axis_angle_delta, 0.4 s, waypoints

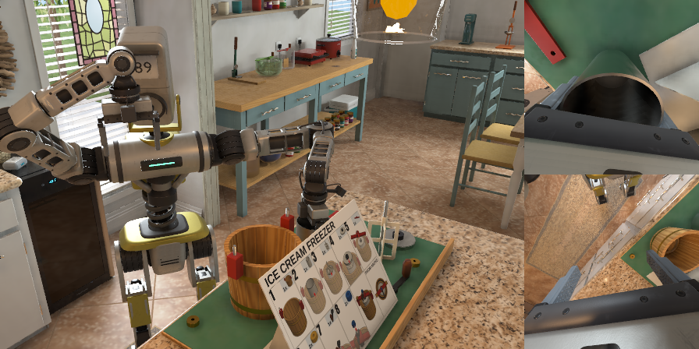R 267 -82 426, 0 0 -100, 0 100 0, 110. L 343 382 117, 0 0 -100, 99 -13 0, 100. Base. Camera 1357 -123 824, -86 30 -41, 33 94 0

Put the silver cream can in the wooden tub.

right position: 0.0 0.0 0.0
left position: 0.1 0.1 1.3; rotation: -0.05 -0.99 0.14 0.2; gripper: 8.9
base: 0.0 0.0 0.0
